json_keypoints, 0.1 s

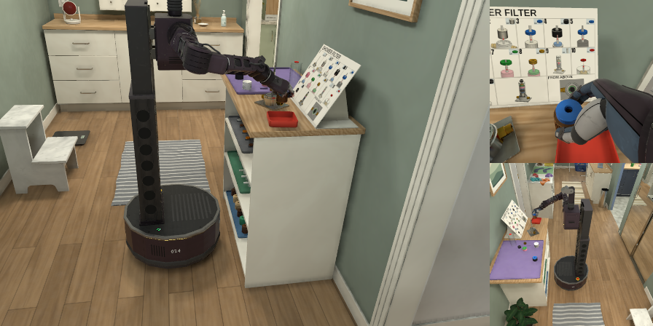R 469 -293 977, 29 57 -77, 89 -45 0, 41, tips 13 14 105, 20 67 105, 5 68 105, -8 37 47, -19 35 43. Base. Camera -31 -1793 1463, 20 86 -46, 98 -21 5
{"arm": {"points": [435.1, -361.4, 1070.0, 442.0, -279.5, 977.3, 496.7, -307.2, 977.2], "thumb": [12.9, 13.5, 104.6], "index": [20.1, 66.7, 105.4], "middle": [5.2, 68.2, 105.2], "ring": [-8.1, 36.7, 46.9], "little": [-18.5, 34.9, 42.7]}, "base": [0.0, 0.0, 0.000]}

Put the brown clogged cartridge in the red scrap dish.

{"arm": {"points": [431.0, -380.0, 1035.2, 447.6, -302.8, 941.9, 487.7, -325.3, 941.8], "thumb": [13.9, 36.5, 99.6], "index": [19.1, 55.6, 104.4], "middle": [5.2, 57.2, 103.2], "ring": [-8.1, 35.7, 47.0], "little": [-18.3, 34.9, 42.7]}, "base": [-0.1, 0.1, 0.000]}
